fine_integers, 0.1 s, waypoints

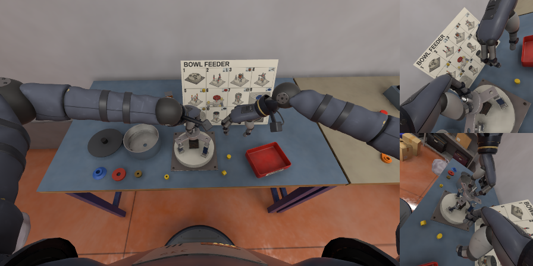R 495 -139 152, -1 0 -100, 24 97 0, 52, tips 15 13 124, 24 81 125, 6 80 125, -10 40 66, -22 39 59. L 503 26 164, 0 0 -100, -92 40 0, 7, tips 15 -34 124, 24 -55 125, 5 -56 125, -10 -42 56, -22 -41 51. Base. Head 0 55. Camera 123 0 679, 57 0 -82, 0 -100 0
49463,-13886,15208,-3807,-31097,-5,5239,1452,1323,12397,2427,8075,12529,641,8049,12491,-980,3993,6597,-2157,3943,5930,50297,2619,16367,17200,-26289,-34,674,1489,-3354,12398,2374,-5493,12536,545,-5563,12503,-1022,-4200,5625,-2178,-4148,5106,0,0,0,-9,9590

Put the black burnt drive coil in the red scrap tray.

49527,-13889,15148,-3811,-31100,-6,5227,1460,1333,12399,2424,8081,12526,595,8049,12489,-985,4012,6542,-2146,3914,5937,50210,2610,17798,17181,-26296,-55,0,1792,-5308,11696,2170,-4572,12158,538,-4782,12096,-1023,-4295,5572,-2135,-4146,5109,6,-1,3,-5,9464
